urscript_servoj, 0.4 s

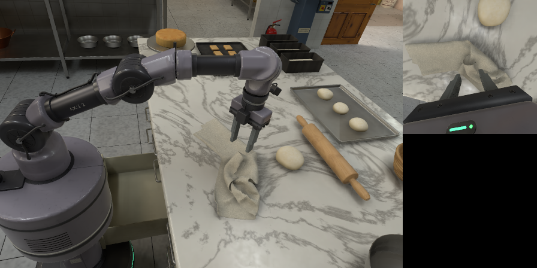R joints 101 55 32 -39 116 -81, -90 -600 992, 0 2 -100, -85 -52 -1, 51. Torso joints 28. Camera -628 -283 1533, 72 -24 -65, -25 -97 9
servoj([1.7688, 0.9588, 0.5499, -0.6737, 2.0234, -1.4219])
rq_move(138)
set_torso([0.028])

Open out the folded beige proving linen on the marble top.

servoj([1.7695, 0.9720, 0.6864, -0.5531, 1.7885, -1.3494])
